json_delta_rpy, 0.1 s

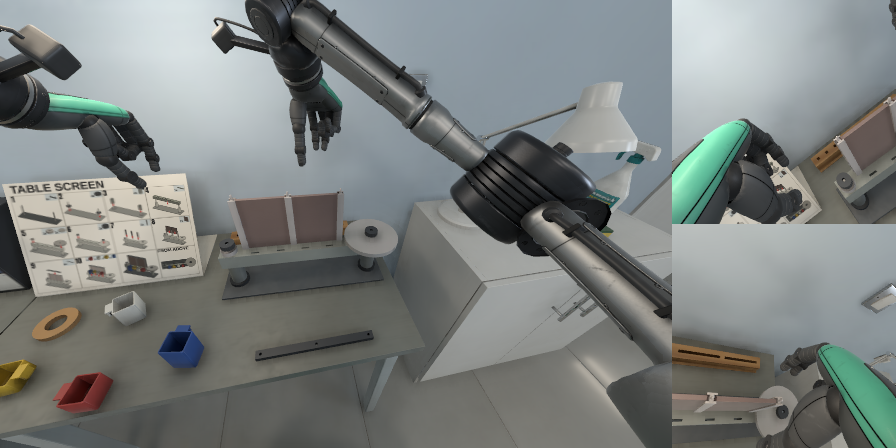R 600 -27 386, -5 1 -100, 91 -42 -5, 83, tips 15 -1 125, 24 96 126, 6 99 125, -10 40 65, -22 40 59. L 534 247 384, 16 -11 -98, -98 10 -17, 17, tips 15 -24 125, 15 -69 126, 6 -44 75, -10 -40 66, -21 -39 60. Base. Head -8 30. Camera 154 -12 551, 78 -12 -62, -14 -99 2

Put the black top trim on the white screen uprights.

{"right": {"position": {"x": -13.1, "y": 1.5, "z": -7.8}, "rotation": {"roll": 0.1, "pitch": -0.8, "yaw": 1.3}, "grip": 0.66, "thumb": {"thumb_x": 0.1, "thumb_y": 4.4, "thumb_z": 0.6}, "index": {"index_x": 0.1, "index_y": -2.6, "index_z": 0.5}, "middle": {"middle_x": 0.0, "middle_y": -3.8, "middle_z": 0.3}}, "left": {"grip": 0.17}}
